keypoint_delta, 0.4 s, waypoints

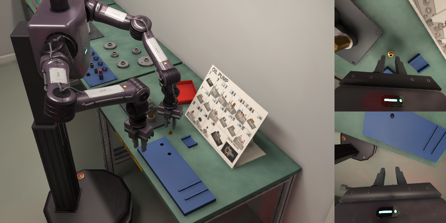R -112 1086 1101, 0 100 1, 82 0 -58, 29. L 11 1228 1389, 0 100 0, 93 0 -36, 28. Base. Camera 1256, 0 63 77, 100 0 0

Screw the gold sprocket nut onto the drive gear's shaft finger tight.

R500500501500499500500499500 L503511497501500501501500500 B500500500
